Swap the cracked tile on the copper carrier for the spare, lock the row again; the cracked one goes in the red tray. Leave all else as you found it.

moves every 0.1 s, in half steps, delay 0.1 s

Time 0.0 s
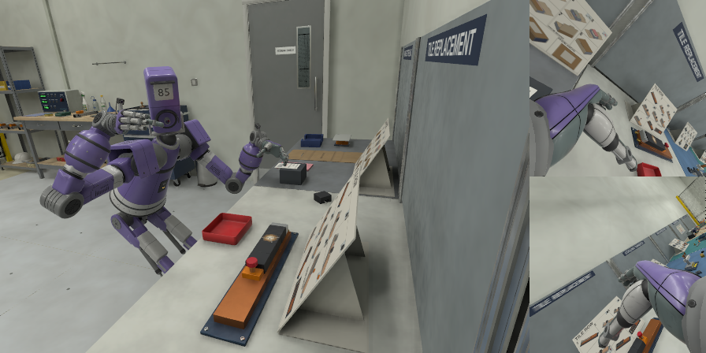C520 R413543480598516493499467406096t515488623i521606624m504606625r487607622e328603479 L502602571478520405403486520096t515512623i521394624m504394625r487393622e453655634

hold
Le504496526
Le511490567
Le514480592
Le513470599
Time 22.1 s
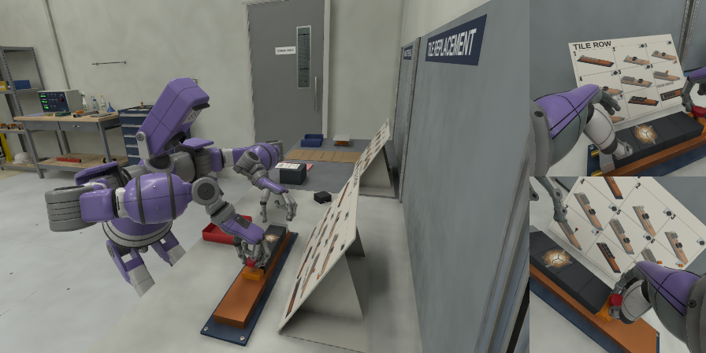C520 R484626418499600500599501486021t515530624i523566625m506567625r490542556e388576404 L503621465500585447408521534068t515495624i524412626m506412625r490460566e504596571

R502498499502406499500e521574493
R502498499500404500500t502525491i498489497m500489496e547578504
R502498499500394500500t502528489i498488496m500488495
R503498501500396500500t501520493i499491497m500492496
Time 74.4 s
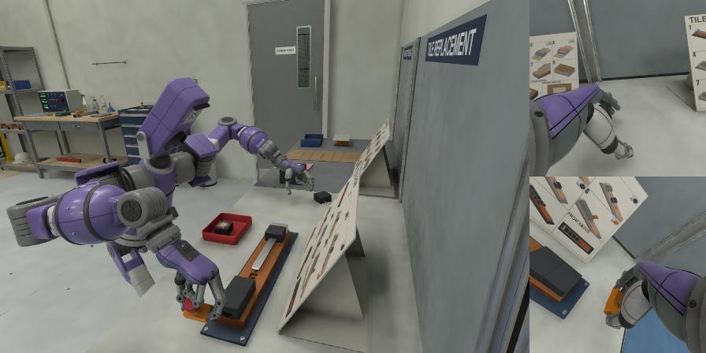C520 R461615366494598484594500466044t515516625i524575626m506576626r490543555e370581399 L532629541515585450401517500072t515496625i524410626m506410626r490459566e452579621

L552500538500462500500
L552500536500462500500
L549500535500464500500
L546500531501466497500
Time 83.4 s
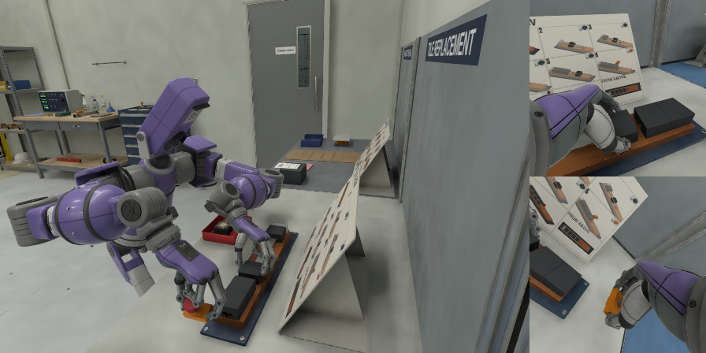C520 R461615366494598484594500466044t515516624i524575625m506575626r490543555e370581399 L484633418492586450407512535051t516487625i524420626m507421625r490456555e499612516

Lt500485498i499507499m500508498
Lt501481497m499509498
Lt501473495i499512499m499512497r500500501
L500502500t501476496i499511499
Lt500492499i500504499m500504499r500501500
Lt500501500i500499500m501499500r500500499
Lt500502500i500499500m501499500
Lt500502500i500498500m500498500
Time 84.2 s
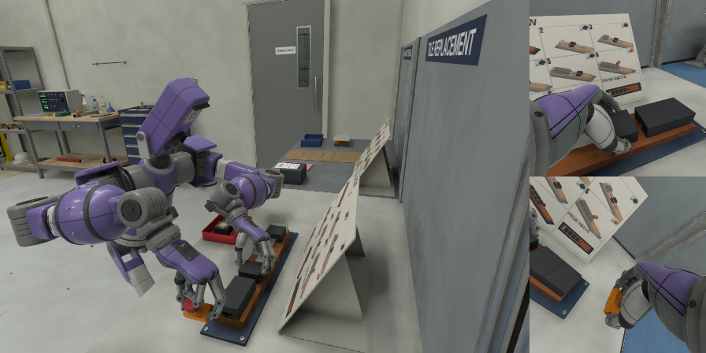C520 R461615366494598484594500466044t515516624i524575625m506575626r490543555e370581399 L484633418492586450407512535054t516488624i523419626m506420625r490457555e499612517

Lt500502500i500498500m500498500
Lt500504500i500496500m500495500r500501502
Li500497500m500496500r500502506
Lt499501500r500503506
Lr500502506
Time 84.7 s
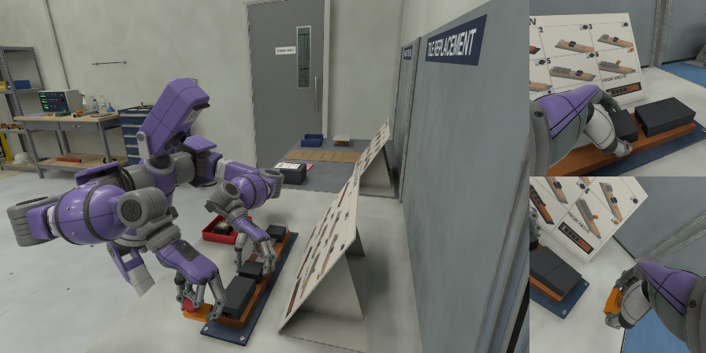C520 R461615366494598484594500466044t515516624i524575625m506575626r490543555e370581399 L484633418492586450407512535062t516492625i523415626m507415625r490458558e499612517

L499498496t499502500i500497500m500497500r500501505
L494494481
L485488459499500498500t500502500r500500502
L473484435499500496500
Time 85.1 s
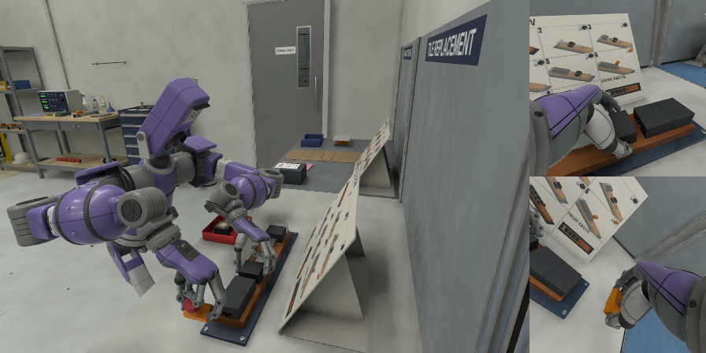C520 R461615366494598484594500466044t515516624i524575625m506575626r490543555e370581399 L483632416492586450407512535067t515494625i524412626m507412625r490460565e497611512

L465486419498500494500e458482427
L464498413496500495500e451486427
L464508415496502495500e447494433
L472512433e454500450
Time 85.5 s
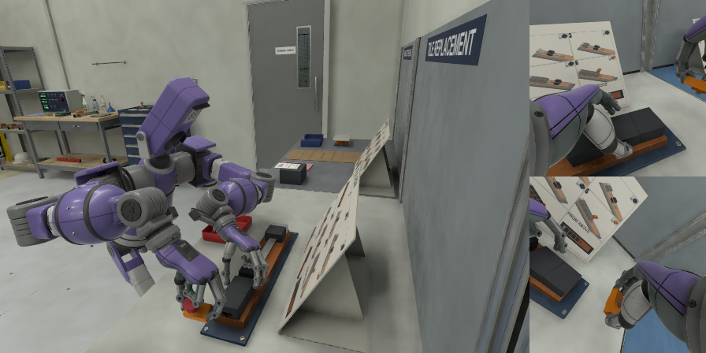C520 R461615366494598484594500466044t515516624i524575625m506575626r490543555e370581399 L476631398495586449408515535067t515494625i524412626m507412625r490460566e486609497

L481510456497500497500e466502465
L491508478e482502483
L498504492
hold
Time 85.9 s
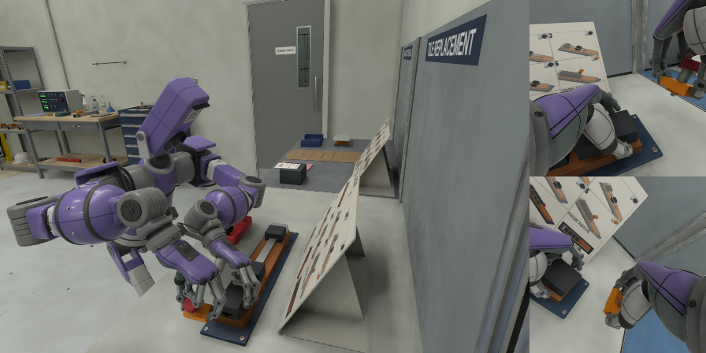C520 R461615366494598484594500466044t515516624i524575625m506575626r490543555e370581400 L473633390496586448408517535068t515494625i524412626m507412625r490460566e482609492

Lt500498500i500502500m500503500
Lt500492500i500508500m500508500
Lt500495500i500502500m500502500
Lt501477497i499511499m499511498r500500498
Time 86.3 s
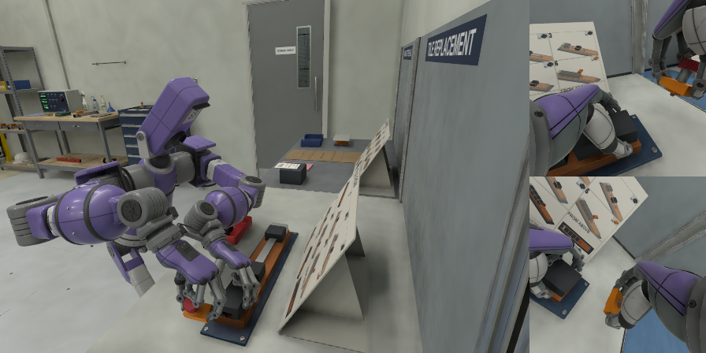C520 R461615366494598484594500466044t515516624i524575625m506575626r490543555e370581400 L473633390496585448408517535061t515492625i524415626m507416625r490460566e482609492

Lt500498500i500504500m500504500r500500501
Lt500498500i500502500m500502500r500500501
Lt502475495i499513499m500512498r500500499
Lt504453484i498523496m499522494r500500497
Lt506445476i498529493m499526491r500500497
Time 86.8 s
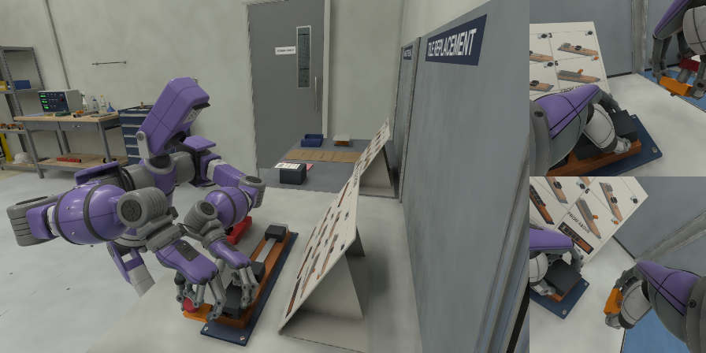C520 R461615366494598484594500466044t515516624i524575625m506575626r490543555e370581399 L473633390496585448408517535051t515485624i523418626m506420625r490460565e482609492

Lt505451481i498526494m499524492r500500497
Lt504456484i499525495m500523493r500500497
Lt502464489i499521497m500519495r500500497
Lt501471493i499516498m500515497r500500497
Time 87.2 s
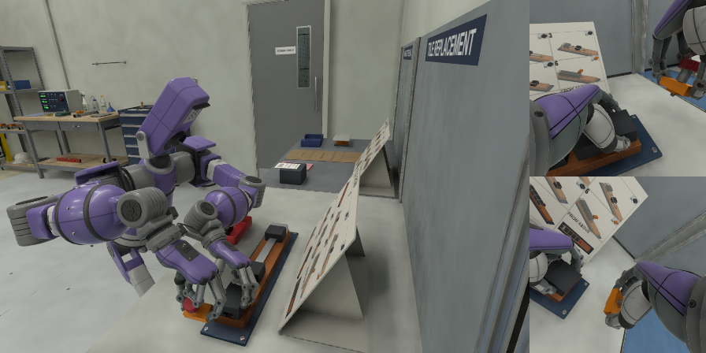C520 R461615366494598484594500466044t515516624i524575625m506575626r490543555e370581399 L473633390496585448408517535050t516484624i524419625m507420625r490460561e482609492

L501500502t500480496i499512499m499511498r500499497
L507500515t500488498i499507499m499507499r500499497
L516500531500498500500t500491499i500506499m500505499
L520500542t499493500i500505500m500504500r500499499
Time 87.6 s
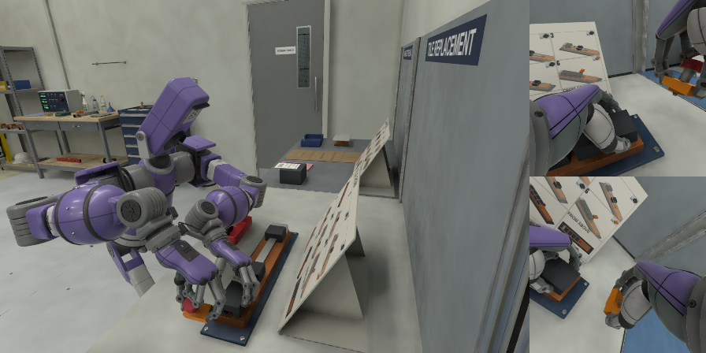C520 R461615366494598484594500466044t515516624i524575625m506575626r490543555e370581399 L474633392496585448408517535052t515486624i523418625m506420625r490459557e483609493

L519500546500498500500t500487499i500506500m500506499r500498500
L519500546t501478496i499510499m500509498r500499501
L519500546t502467492i499516498m499515496e531500538
L517500547t502464490i498518497m499517495
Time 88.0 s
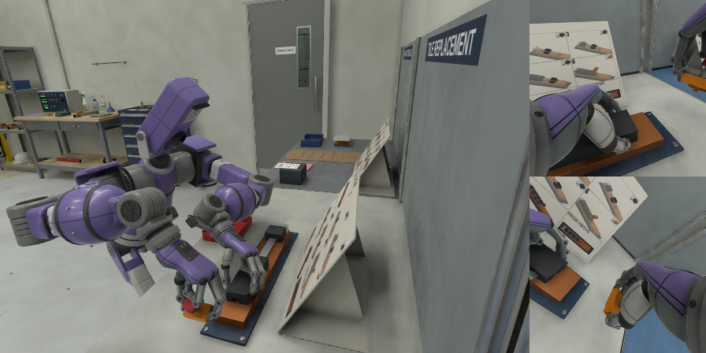C520 R461615366494598484594500466044t515516624i524575625m506575626r490543555e370581399 L478633403497585448407517534051t516485625i524419625m506420625r490458557e491611503

L517500547t502466491r500499499
L517500547t501469492i499516497m500515496
L518500549t501473494i499514498m500513497
L517500547t500478496i499511499m500510498
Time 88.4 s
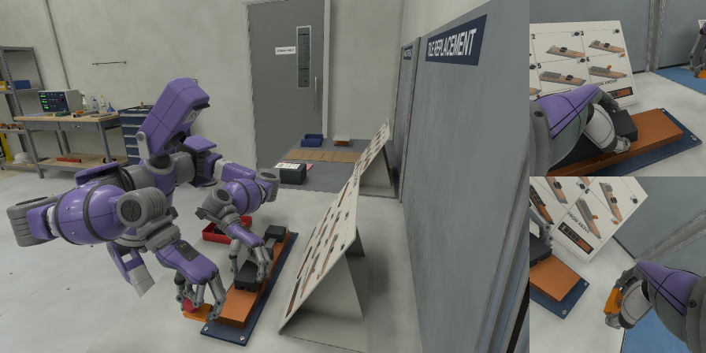C520 R461615366494598484594500466044t515516624i524575625m506575626r490543555e370581399 L482633412497585448407517534051t516485625i524419625m506420625r490457556e495612509

L517500545t500483497i499509499m500508498e522498543
L517500547t499486498i500507500m500506499e521496546
L517500547t499488498e519498544
L515500541t499483497i500509499m500508498
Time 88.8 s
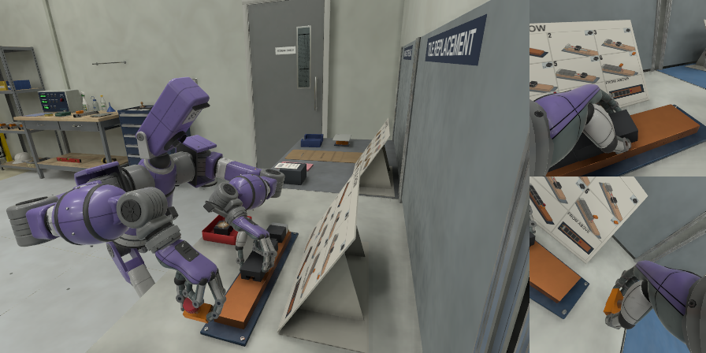C520 R461615366494598484594500466044t515516624i524575625m506575626r490543555e370581399 L486633423497585448407517534052t516486624i524419626m507420625r490457556e500612521

L513500534t500475495i499512498m500511497
L510500526t500468493i498516498m499515497
L508500518t500467492
L506500511
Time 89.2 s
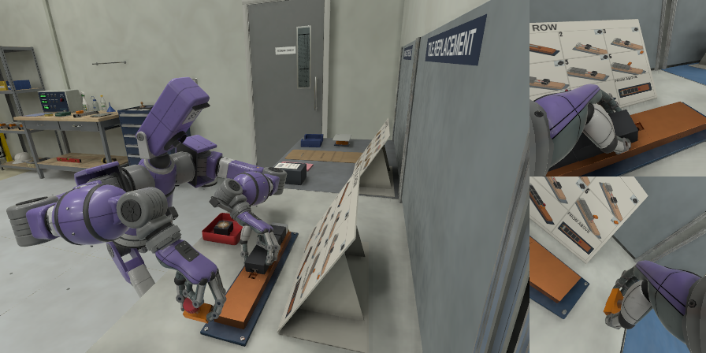C520 R461615366494598484594500466044t515516624i524575625m506575626r490543555e370581399 L488633428497585448407517534051t516486624i523419625m506421625r490457556e502613526

Lt500470493i499514498m500513496
Lt500474495i499513499m500512497
Lt499477496i499511499m500510498
L500500500500500500500t499481497i499509499m500508498
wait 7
R501500504 Lt498481497i500509499
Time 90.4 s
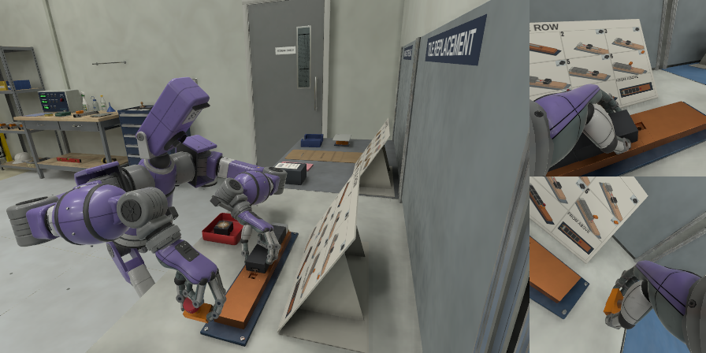C520 R461615366494598484594500466044t515516624i524575625m506575626r490543555e370581399 L488633429496585448407517534052t516486624i523419626m507420625r490457556e502613527

R509504522494500502500 Lt499491499i500504500m500504499
R518508543487502504500 L501496502t500501500i499500500m500500501
R530512568479502507500 L502480514i500499500m500499500
R536516585475502508500 L505462528499502498500
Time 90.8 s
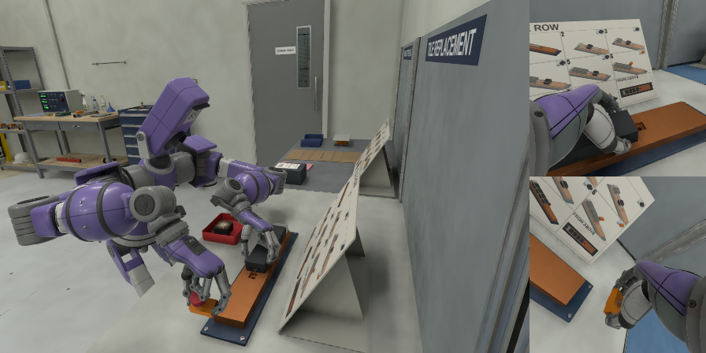C520 R463616371492597478594500465044t515516624i524575625m506575626r490543555e371580400 L488632429496585448407517534054t516488624i523418626m507419626r490457556e502613527

R541518596471502509500e548476512 L508456544499510496500t500501500i500499500m500499499
R542518598471502509500 L513458555498520492500t500502500i500497500m500498500
R542520598472502511500 L520466563499530490500t500508500i500492500m500492500r500502504
R541520596472502511500 L521472565498534488500t500513500i500487500m500487500r500503506
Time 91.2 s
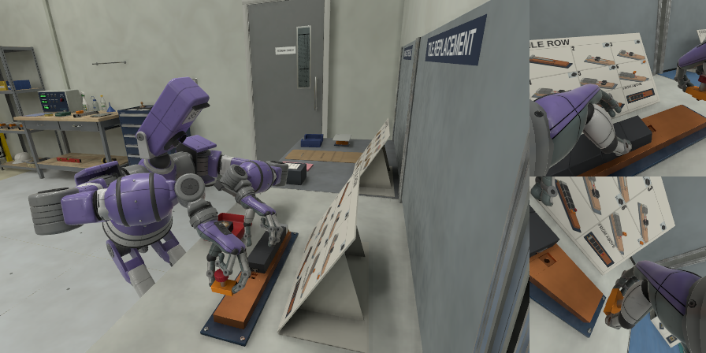C520 R473620393484588456593499464044t515516624i524575625m506575626r490543555e385576403 L491623441494585448414522546061t516491625i524414626m507415625r490457557e506608542

R540520592471502509500e593482540 L523476564496534489500t499513500i500488500m500487500r500502507e501480615
R539518588473502509500e590482545 L523476564496536489500i500494500r500501505
R529514570479502507500 L523474564497536490500r500500503
R520510548487500506500 L521474565497534490500r500500502
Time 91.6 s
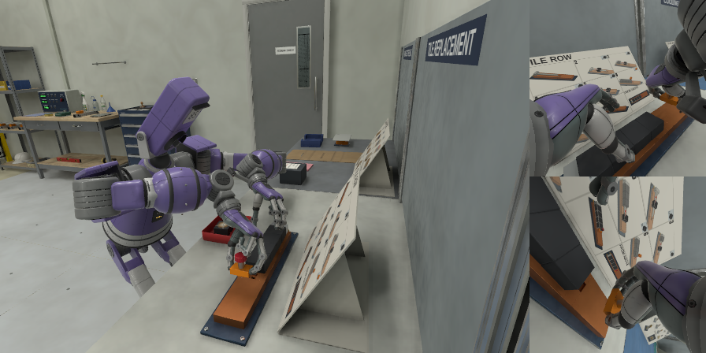C520 R480623411479578441593497463044t516516624i524575625m506575626r490543555e403573412 L495617455488585448431530565086t515504624i524403626m507403625r490460565e505604566

R510506524493500504500 L520476561496534489500
L520476556496532489500
L517482545498524492500
L512486532498518494500
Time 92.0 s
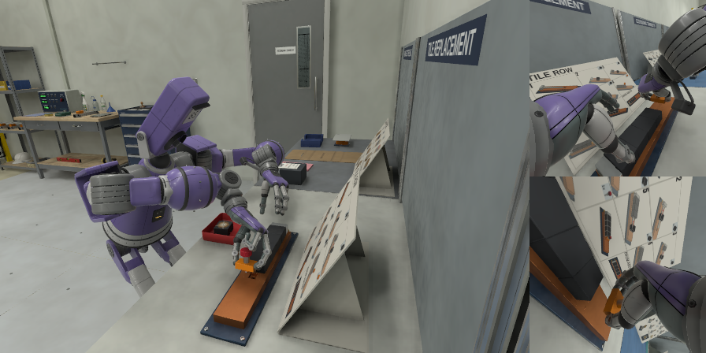C520 R482624414477575438593498463044t516516624i524575625m506575626r490543555e407573414 L499613466484584449448536577086t515504624i524403626m507403625r490460566e500601580

L507492515
hold
L500502500
hold
hold
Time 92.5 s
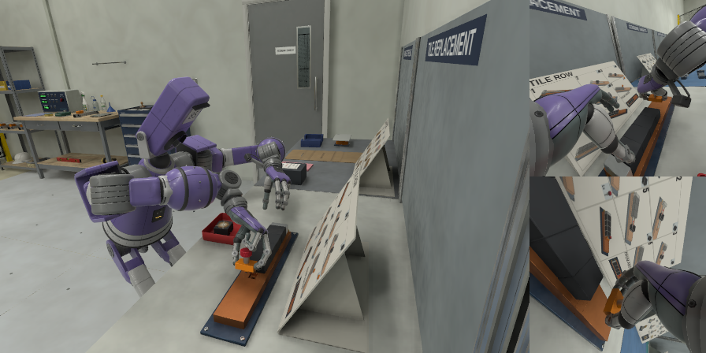C520 R482624414477575438593498463044t516516624i524575625m506575626r490543555e407573414 L500612469482585450453538580086t515504624i524403626m507403625r490460566e498600585

L500500500
R503504503503500497500
R507514510507500496500
R510522518509500495500
R512526519509500495500
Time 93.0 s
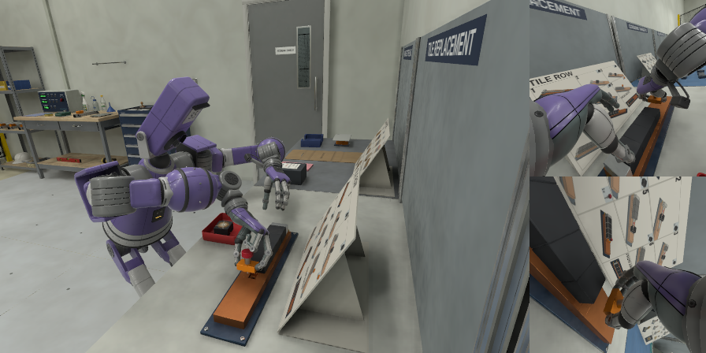C520 R483626415479578441593497463044t516516624i524575625m506575626r490543555e407574413 L500612468482585450453538580086t515504624i524403626m507403625r490460566e498600585

R509524516507498496500
R506524511
R504520507501500497500
R504516505
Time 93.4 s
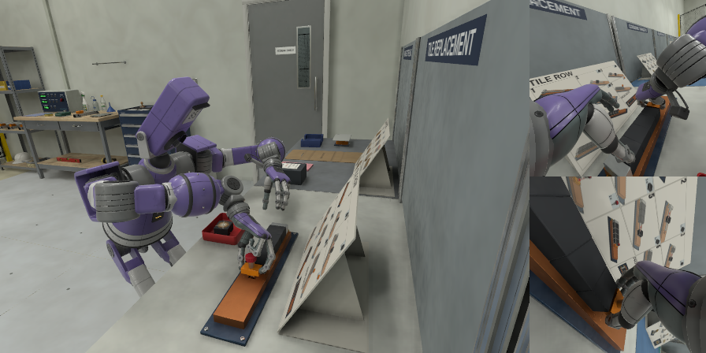C520 R485632418481581444593496463044t516516624i524575625m506575626r490543555e409578414 L500612468482585450453538580086t515504624i524403626m507403625r490460566e498600585

R501512502
R500508500
R499506503e501496502
R497502505
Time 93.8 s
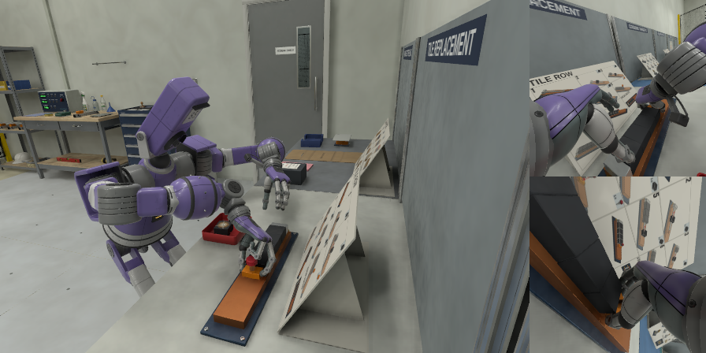C520 R485634419482581444593496463044t515516624i524575625m506575626r490543555e410579414 L500612468482585450453538580086t515504624i524403626m507403625r490460566e498600585

R496502508503500501500t502527494i498487497m500488496
R496502508504500501500
R496502508509500501500
R496502506516500503500
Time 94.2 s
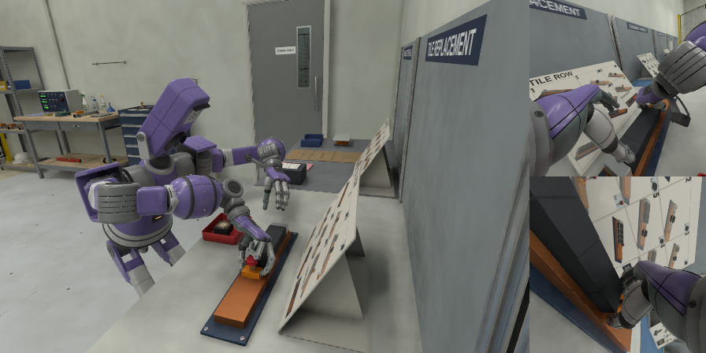C520 R485634419481582446593496463044t513517624i524576625m507576626r490543556e409578414 L500612468482585450453538580086t515504624i524403626m507403625r490460566e498600585

R497502505518500503500i498485497m499485495
R497504505512498505500
R497506505t505527494i499483497m500483495
R499508504501500504500t505528493i499482496m500483495
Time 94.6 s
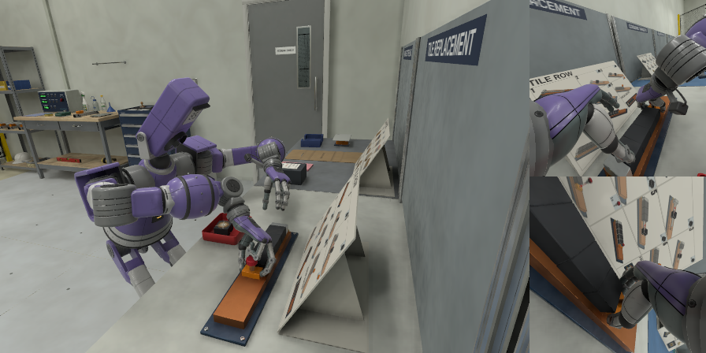C520 R484634419481586453593501464044t514517624i523577625m506577625r490543555e407579412 L500612468482585450453538580086t515504624i524403626m507403625r490460566e498600585

R499508503497500503500t505529493
R501510502492500502500t505528494i499483497
R500510500493500504500
R500508500t504524495i499487498m500487497
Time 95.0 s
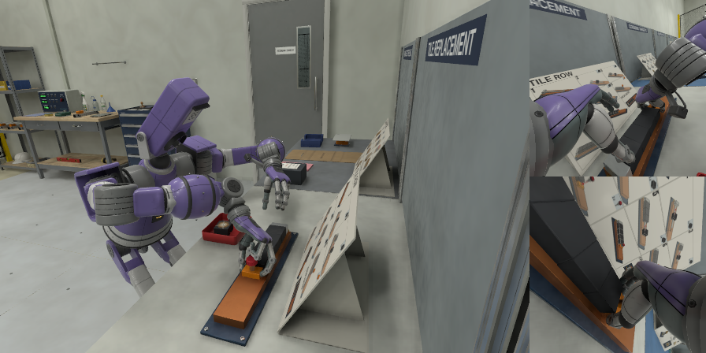C520 R485634419481584449593499464044t514516625i523575625m506576625r490544555e408579413 L500612469482585450453538580086t515504624i524403626m507403625r490460566e498600585

Rt504521496i499489498m500490497
Rt504520496i499490498
Rt503522496i499489498
Rt501511499i500494500m500495499
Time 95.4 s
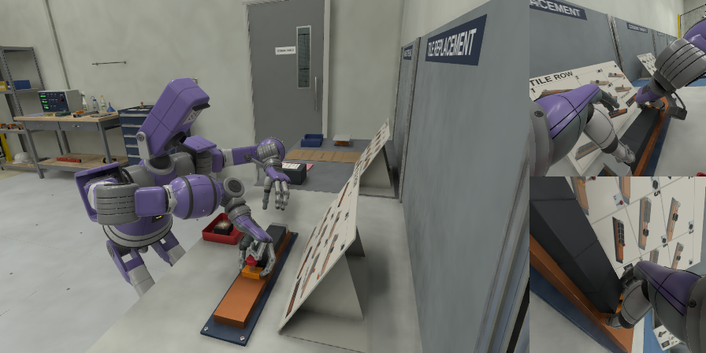C520 R485634419480583448593500464045t515515625i523575625m506575625r490544555e409579413 L500612469482585450453538580086t515504624i524403626m507403625r490460566e498600585

R498504501t499500500i501500500m500500501
R498502501t500499500i500501500m500501500
Rt500499500i500502500m500501500
Rt500499500i500502500m500502499
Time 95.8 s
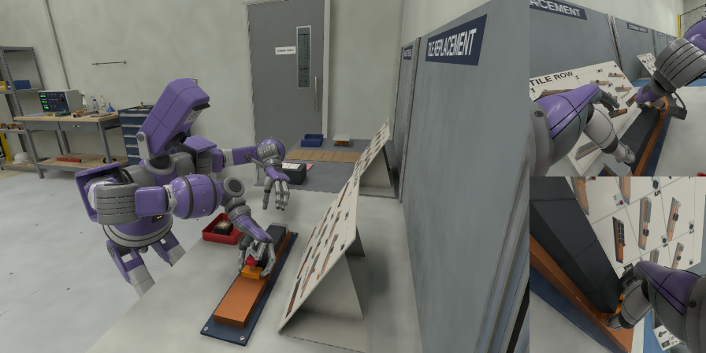C520 R485634419479583449593501464048t514513625i523577625m506577626r490544555e409579413 L500612469482585450453538580086t515504624i524403626m507403625r490460566e498600585

Rt500498500i500503500m500503500
Rt500496500i500507501m500506500r500498504
Rt501497500i501508501m500504500r500497507
Ri501508501r500499506
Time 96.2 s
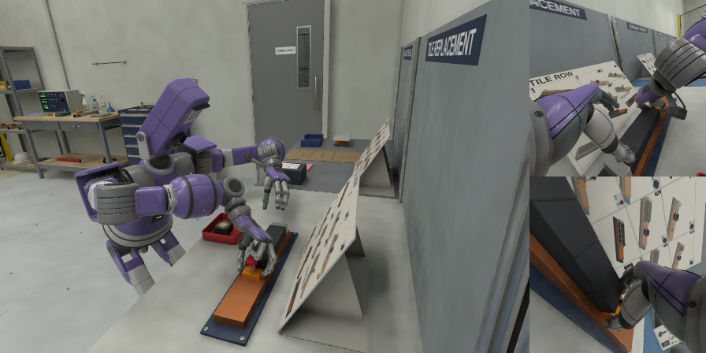C520 R485634419479583449593501463056t514510625i522581625m506582626r490541559e409579413 L500611469482585450453538580086t515504624i524403626m507403625r490460566e498600585

R500500500t501500500i502507500r500499506
hold
Ri501500500
Ri500496500r500500501
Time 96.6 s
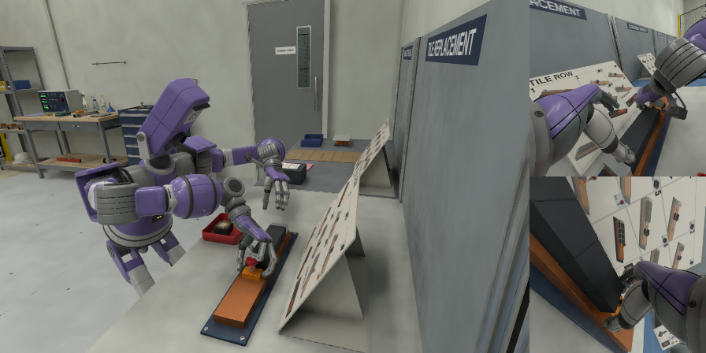C520 R485634419479583449593501463060t515510625i524587626m506583625r490540565e409579413 L500612468482585450453538580086t515504624i524403626m507403625r490460566e498600585

R502500499502500499500t500498500i499498500m500503500r500500501
R501500497507500496500
R499500496513500494500
R496500495520500491500r500500501
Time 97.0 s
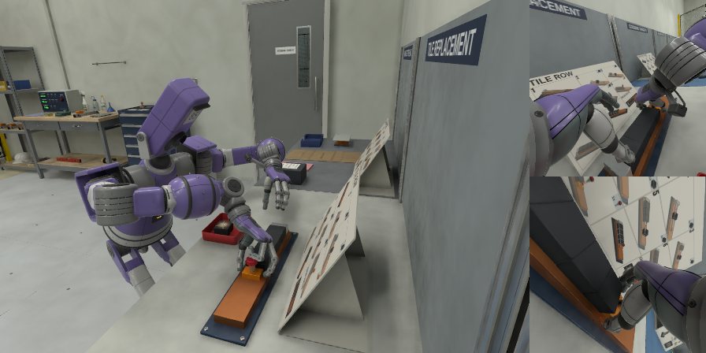C520 R485634419481586453593500464061t515509625i523585626m507585625r490540566e407580412 L500612469482585450453538580086t515504624i524403626m507403625r490460566e498600585

R496498493529500491500
R495498491532498488500
R497500490532498488500
R495500491532500488500
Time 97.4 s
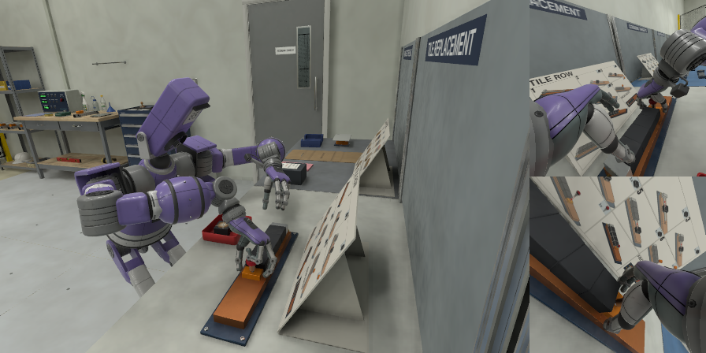C520 R484633419489595472594500465062t515508625i523585626m507585625r490540566e399583407 L500612469482585450453538580086t515504624i524403626m507403625r490460566e498600585

R498500492532500488500
R496500493530498488500e460514481
R496502493528498489500
R498502494522500491500
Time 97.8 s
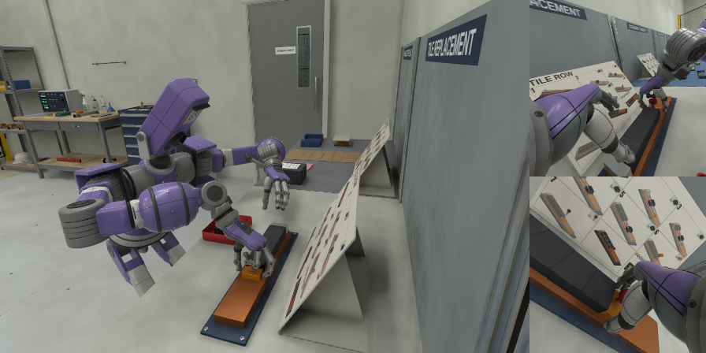C520 R484633418497600493594500466062t515508625i523585626m507585625r490540566e391586403 L500612468482585450453538580086t515504624i524403626m507403625r490460566e498600585

R499500496515500495500
R499498498508500498500
hold
hold
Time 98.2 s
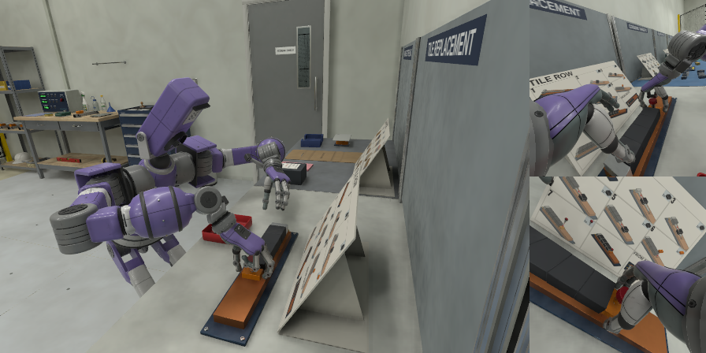C520 R484633418500600500594500465062t515508625i523585626m507585625r490540567e389588402 L500612468482585450453538580086t515504624i524403626m507403625r490460566e498600585

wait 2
R500482500t500502500i500497500m500497500
R499466503t500505500r500500499
R499460503t501524497i499488499m500488498r500500497
R500466500500496500500t500502500i500497500m500496500r500500499
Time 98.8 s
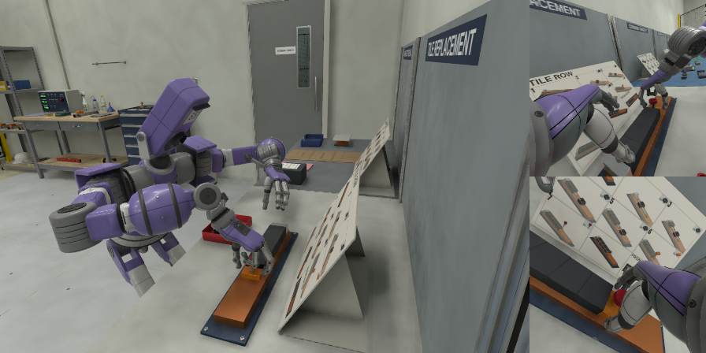C520 R484630418500600500594500465058t515510625i523583626m506583625r490540566e389587402 L500612468482585450453538580086t515504624i524403626m507403625r490460566e498600585

R500480500500484500500t499500500i501495500m500495500r500500501
R500492500500468500500t499500500i501496500m500496501
R499500498501440502500t500504500
R499502498501414502500t500504500i500496500m500496500e494524496
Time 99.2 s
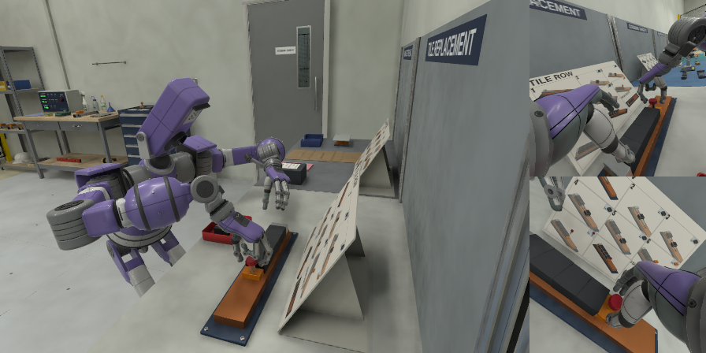C520 R484625418500600500597500477042t515518624i524575625m506575625r490540566e388586402 L500612468482585450453538580086t515504624i524403626m507403625r490460566e498600585

R501500497502402499500t501510498i499495499m500495498r500500499
R502500499501400497500t500501500i500499500m500498500r500499500
R502502499500398500500t501509498i500495499m500495499r500500499
R502500499500396500500t500498501i500501501m500500501r500500501
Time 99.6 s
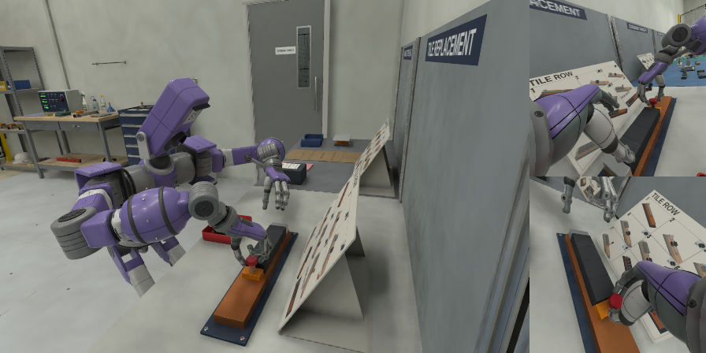C520 R484625418500600500587500550029t515526624i523570625m507570625r490540566e395593403 L500612468482585450453538580086t515504624i524403626m507403625r490460566e498600585

R501500502499416498500t500502501i500497501m500496501
R501500502500446500500t499496501i500497501m500501501e551492528
R500500500498470501500t499500500i500497500m499500500
Rt501517495i499493497m499493497r500500498
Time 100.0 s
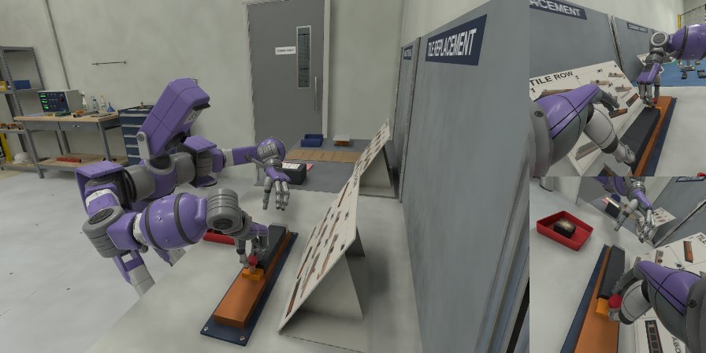C520 R484625418500600501551499586027t516526625i524567626m506568626r490540567e405594408 L500612468482585450453538580086t515504624i524403626m507403625r490460566e498600585

Rt504538485i498482493m499481492r500500497
Rt504538483i498481493m500482492r500500497
R500500500500502500500t504538483i497481493m500482492r500500497
R500500500500512500500t504536484r500500497
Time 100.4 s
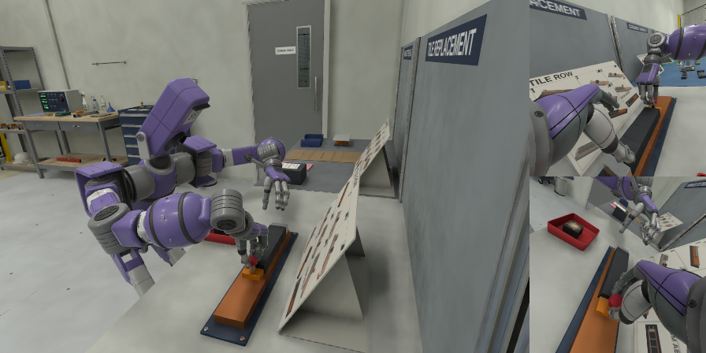C520 R484625418500600500547500588021t515529624i524565625m506565624r490540564e406593409 L500612468482585450453538580086t515504624i524403626m507403625r490460566e498600585

R500500500500528500500t503534485i497483494m499484493r500500497
R500500500500560500500t503531487i498485495m499485494r500500497
R500500500500592500500t503528489i498486496m499487495r500501497e423490464
R500500500500604500500t503527490i497487496r500501497
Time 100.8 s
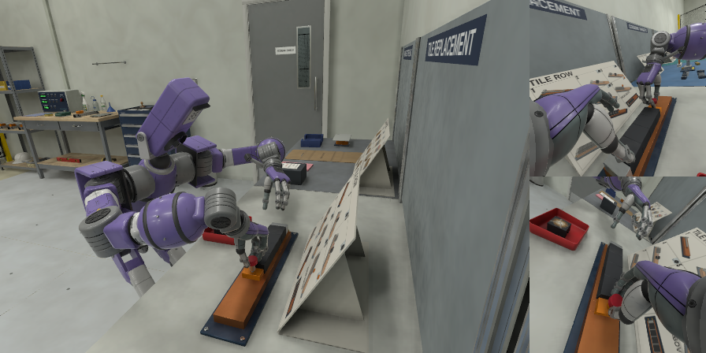C520 R484625418500600500572501569021t515529624i524565625m506566624r490540559e396593404 L500612468482585450453538580086t515504624i524403626m507403625r490460566e498600585

R500500500502602499500
R500500500502600499500t502526490r500501498
R500500500500600500500t502525491i498487496m500488495
R500500500500602500500t501524492m500488496r500501499
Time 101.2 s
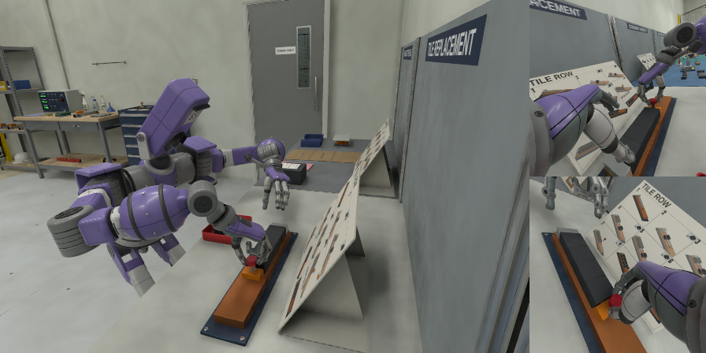C520 R484625418500600500599500511021t516529624i524566625m505566625r490541557e388588401 L500612469482585450453538580086t515504624i524403626m507403625r490460566e498600585

R500500500500608500500r500501499
R500500500500610500500i498488496
R500502500500612500500t502523492e573470537
R500500500500614500500
